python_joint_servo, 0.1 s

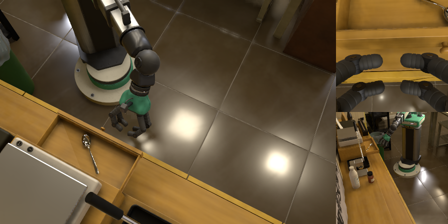R joints -10 72 72 -34 -69 152, 776 -2 157, 45 -45 -77, -71 -70 0, 19, tips 18 -17 131, 18 17 131, -18 17 130, -18 -17 131. Torso joints 748. Camera 1144 6 1110, -38 13 -92, 31 95 1
arm.servo_j([-0.176, 0.072, 0.072, -0.598, -1.197, 2.655])
arm.gripper.move(0.019)
arm.move_thumb(0.018, -0.017, 0.131)
arm.move_index(0.018, 0.017, 0.131)
arm.move_middle(-0.018, 0.017, 0.130)
arm.move_ring(-0.018, -0.017, 0.131)
torso.move(0.748)

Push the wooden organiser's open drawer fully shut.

arm.move_index(0.018, 0.017, 0.130)
arm.move_ring(-0.018, -0.017, 0.130)
torso.move(0.724)
